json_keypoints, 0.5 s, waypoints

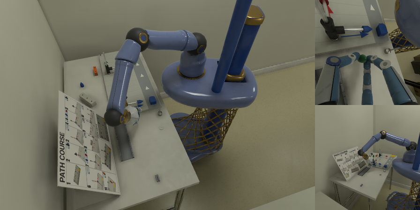R 344 281 69, -23 -63 -74, -94 34 1, 11, tips 0 -29 146, 6 1 147, -5 1 147. Base. Camera 207 883 868, 4 -64 -77, -100 -4 -1
{"arm": {"points": [371.4, 356.1, 158.3, 358.0, 275.6, 69.0, 329.2, 285.9, 69.2], "thumb": [0.0, -29.2, 146.5], "index": [5.6, 0.7, 147.4], "middle": [-4.7, 1.4, 147.1]}, "base": [0.0, 0.0, 0.000]}

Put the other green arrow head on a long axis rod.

{"arm": {"points": [331.1, 357.5, 268.5, 319.4, 275.7, 179.7, 286.5, 287.9, 179.8], "thumb": [0.0, -17.2, 142.4], "index": [-12.4, -7.2, 135.6], "middle": [12.6, -7.1, 135.4]}, "base": [-0.1, -0.1, 0.000]}
